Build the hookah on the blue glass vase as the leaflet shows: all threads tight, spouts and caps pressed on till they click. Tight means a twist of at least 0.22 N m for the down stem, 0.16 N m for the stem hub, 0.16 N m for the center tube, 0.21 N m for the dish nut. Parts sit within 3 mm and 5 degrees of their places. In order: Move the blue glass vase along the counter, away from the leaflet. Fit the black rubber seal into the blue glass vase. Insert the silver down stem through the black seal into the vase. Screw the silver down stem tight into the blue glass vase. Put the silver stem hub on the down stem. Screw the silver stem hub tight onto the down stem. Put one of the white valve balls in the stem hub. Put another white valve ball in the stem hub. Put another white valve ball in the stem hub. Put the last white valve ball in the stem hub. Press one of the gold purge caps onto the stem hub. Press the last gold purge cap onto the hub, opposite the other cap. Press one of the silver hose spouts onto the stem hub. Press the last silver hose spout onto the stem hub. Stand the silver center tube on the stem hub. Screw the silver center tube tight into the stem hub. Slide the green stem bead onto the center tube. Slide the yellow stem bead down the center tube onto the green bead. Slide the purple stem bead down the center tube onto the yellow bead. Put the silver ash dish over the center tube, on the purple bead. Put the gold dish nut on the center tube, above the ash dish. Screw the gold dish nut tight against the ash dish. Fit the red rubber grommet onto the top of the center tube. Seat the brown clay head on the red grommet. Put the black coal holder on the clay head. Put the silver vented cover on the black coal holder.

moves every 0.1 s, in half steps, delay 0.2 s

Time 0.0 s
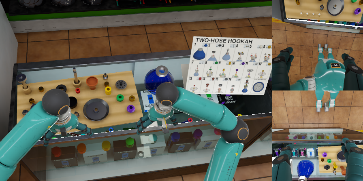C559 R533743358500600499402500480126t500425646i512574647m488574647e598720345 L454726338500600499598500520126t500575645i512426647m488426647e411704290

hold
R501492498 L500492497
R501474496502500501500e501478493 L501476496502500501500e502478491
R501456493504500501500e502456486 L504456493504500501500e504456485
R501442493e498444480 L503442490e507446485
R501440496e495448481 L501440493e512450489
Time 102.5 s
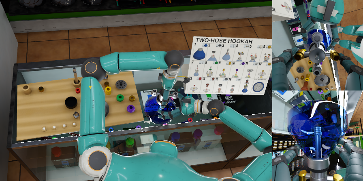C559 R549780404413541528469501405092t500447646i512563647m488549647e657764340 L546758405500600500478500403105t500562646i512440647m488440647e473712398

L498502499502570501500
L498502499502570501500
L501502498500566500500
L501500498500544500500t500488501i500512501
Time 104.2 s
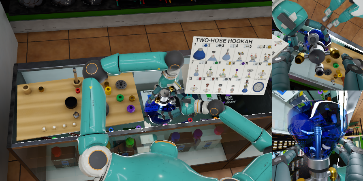C559 R549780404413541528469501405092t500448646i512563647m488549647e657764340 L546758405500600500415500447126t500575646i512427647m488426647e473717400

L499500502500494500500
L497500503500468500500
L499502504500440500500
L496502505498426499500
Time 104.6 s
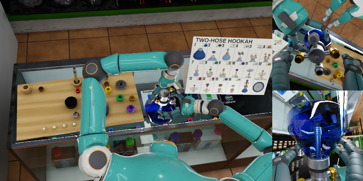C559 R549780404413541528469501405092t500448646i512563647m488549647e657764340 L545758405500600500418500443126t500576646i512427647m488425647e473716400

L495500503498422499500
L496500502500422500500
L497500500500428500500t500495500i500504500m500505500
L497500500500456500500t500487500i500512500m500513500
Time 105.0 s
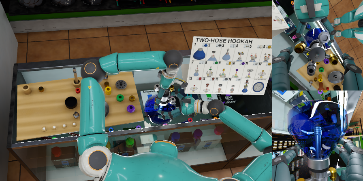C559 R549780404413541528469501405092t500448646i512563647m488549647e657764340 L545758405500600500460500408126t500576646i512427647m488425647e472715399

L499500502500484500500
L500502503t500490499i500511499m500511499
Lt500493499i500511499m500511499
Lt500494500i500511500m500512500
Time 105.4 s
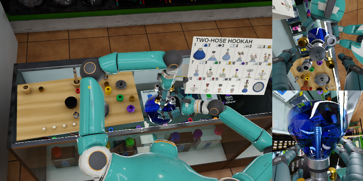C559 R549780404413541528469501405092t500448646i512563647m488549647e657764340 L544758405500600500486500401109t500564646i512438647m488438647e471713399

Lt500495500i500512500m500512500
Lt500494500i500506500m500506500
Lt500492500i500505500m500505500
Lt500491500i500503500
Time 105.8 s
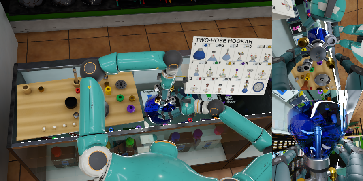C559 R549780404413541528469501405092t500448646i512563647m488549647e657764340 L544758405500600500486500401088t500557646i512451647m488451646e472713399

Lt500500501i500504500m500504500
Lt500493500i500510500m500510500
Lt500497499i500501500m500501500
Lt500493499i500503500m500503500
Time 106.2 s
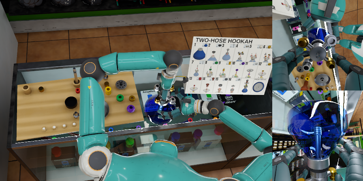C559 R549780404413541528469501405092t500448646i512563647m488549647e657764340 L544758405500600500486500401078t500550646i512455646m488455646e472713399

L499500502500502500500t500500499i500496500m500495500
L499500502500514500500t500501500
L500500503500526500500e500498500
L500502503500526500500i500498500
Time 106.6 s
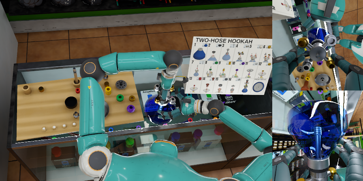C559 R549780404413541528469501405092t500448646i512563647m488549647e657764340 L544758405500600500484500401071t500545645i512457647m488457647e471713399

L500502503500520500500
L499500504500520500500
L499500504500520500500
L497502503500514500500
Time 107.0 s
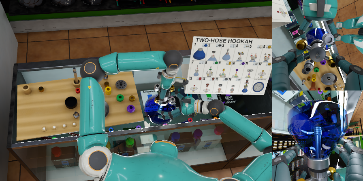C559 R549780404413541528469501405092t500448646i512563647m488549647e657764340 L545758405500600500468500405075t500547645i512455647m488455646e472713399

Li500499500
hold
hold
L499500504500516500500t500499500
L499500504500526500500
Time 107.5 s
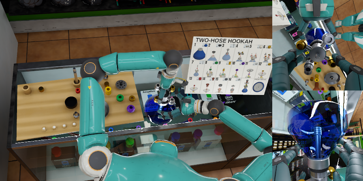C559 R549780404413541528469501405092t500448646i512563647m488549647e657764340 L545758405501600500462500407075t500547645i512455647m488455646e472714399

L499502504500520500500t500498500
hold
hold
Lt500499500
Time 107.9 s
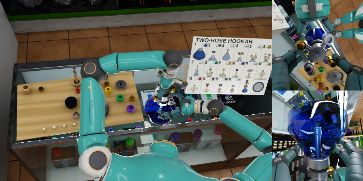C559 R549780404413541528469501405092t500448646i512563647m488549647e657764340 L545758405501600500454500411076t500548645i512455647m488455646e472715399

Lt500503501i500496501m500496501
Lt500512503i500487502m500487502
Lt500520502i500481502m500479502
Lt500522499i500475499m500480500
Lt500513499m500485499
L500500500t500509498m500491498
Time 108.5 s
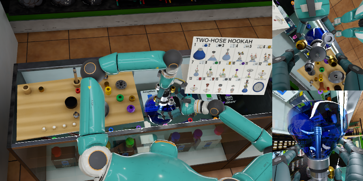C559 R549780404413541528469501405092t500448646i512563647m488549647e657764340 L544759406500600500452500412106t500563648i512440649m488438649e472715399

Lt500505499
Lt500503499
L499496502
L499478502
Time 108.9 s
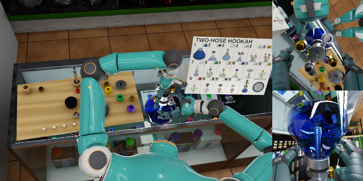C559 R549780404413541528469501405092t500448646i512563647m488549647e657764340 L544758405501600500452500412126t500575646i512427647m488427647e472715399

L499458502
L497448500
L487450497t500495500i500504500m500504500e492464485
L451472490500488500500t500488500i500512500m500512500e453470482
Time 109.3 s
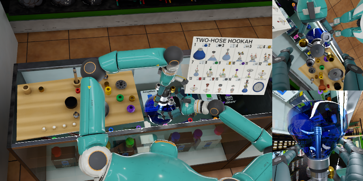C559 R549780404413541528469501405092t500448646i512563647m488549647e657764340 L544752405501600500452500412126t500576645i512426647m488426647e472713398

L413498483500474500500t500488500e414490481
L396522478499462502500t500490499i500510499m500511499e396506478
L396534478499456502500t500493500i500510500m500510500e394512472
L399540478497454500500t500494500i500511500m500511500e394514462
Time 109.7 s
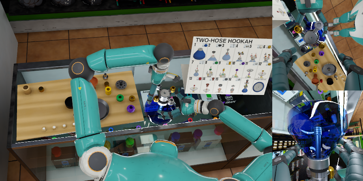C559 R549780404413541528469501405092t500448646i512563647m488549647e657764340 L531748402501600501463501407109t500564646i512438647m488438647e462707395

L399542478498454499500t500494500i500512500m500512500
L399544478499456502500t500494500i500511500m500511499
L397544480499456502500t500493500i500511495m500511494
L398542483500456500500t500492500i500512490m500512489
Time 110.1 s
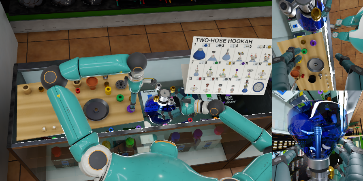C559 R549780404413541528469501405092t500448646i512563647m488549647e657764340 L509757397501600501497501400088t500556646i512450647m488451647e439710387

L399542484500456500500t500491499i500513484m500513485
L398544485499456502500t500491496i500511488m500511489
L398544485497456500500t500491492i500510493m500511494
L397542487498456499500t500491489i500510498m500510498
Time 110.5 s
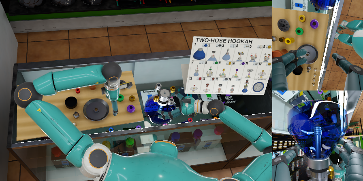C559 R549780404413541528469501405092t500448646i512563647m488549647e657764340 L487766393500600501530501405063t500547645i512467635m488467634e419714371

L397544487500456500500t500488487i500513499m500513499
L399548484499458502500t500490491i500512500m500512500
L404550481499460502500t500492495i500505500m500505500
L414558473500466500500t500494499i500505500m500504500e486498408
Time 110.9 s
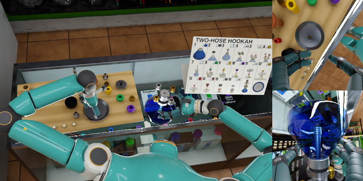C559 R549780404413541528469501405092t500448646i512563647m488549647e657764340 L464776389501600500560500420037t500533632i512479631m488479631e405716348

L426564470502474501500t500494500m500502500
L451560478502484501500t500492500
L473552488t500493500
L488530495t500494500
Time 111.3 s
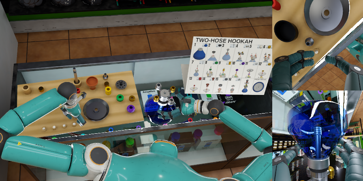C559 R549780404413541528469501405092t500448646i512563647m488549647e657764340 L447788383500600500577500436023t500525630i512485631m488485631e402715328

Lt500495500
Lt500500499m500501500
Lt500498498i500502499m500502499
L502502501t500500499i500500501m500501500
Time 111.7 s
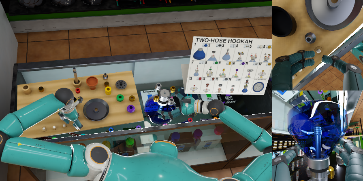C559 R549780404413541528469501405092t500448646i512563647m488549647e657764340 L444794382500600500578500437015t500518630i512486630m488486631e402714325

L503514503t500497499i500501499m500501499
L506526502t500496499i500502499m500502499
L504526501t500498501i500499500m500499500
L502520501
hold
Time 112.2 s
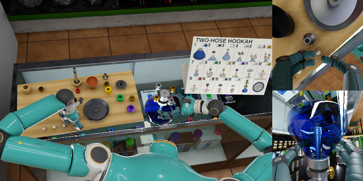C559 R549780404413541528469501405092t500448646i512563647m488549647e657764340 L445796382500600500578500437012t500516628i512487630m488487630e402714327

L502504501500498500500
hold
Lt500495500i500505500m500504500
L499500502
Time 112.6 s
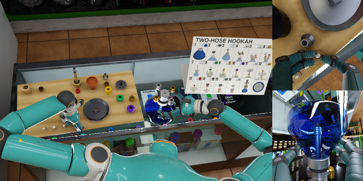C559 R549780404413541528469501405091t500448646i512563647m488549647e657764340 L445799382500600500578500437012t500516629i512486630m488486630e402714328

Li500505500m500505500
Lt500496500i500505500m500505500
Lt500501500i500500499
Li500500499m500505500
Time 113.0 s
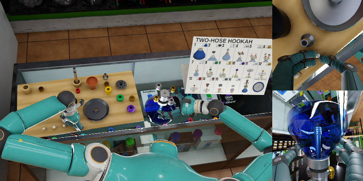C559 R549780404413541528469501405091t500448646i512563647m488549647e657764340 L445799382500600500578500438005t500512630i512489631m488489630e402714328

Lt500499499i500502499m500499500
Lt500497499i500503499m500500499
hold
Lt500498499
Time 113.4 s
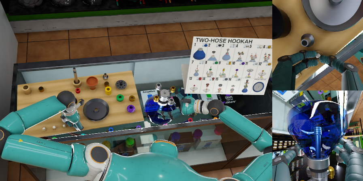C559 R549780404413541528469501405092t500448646i512563647m488549647e657764340 L445799382500600500578500438003t500512630i512489631m488494630e402714328

hold
L503490503
L511470506
L526452516500502500500
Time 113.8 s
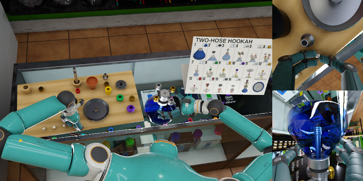C559 R549780404413541528469501405091t500448646i512563647m488549647e657764340 L445799382500600500578500438003t500511630i512489631m488493629e402714328

L549444528
L568444533497502500500
L578446534497504500500
L585450532500506500500
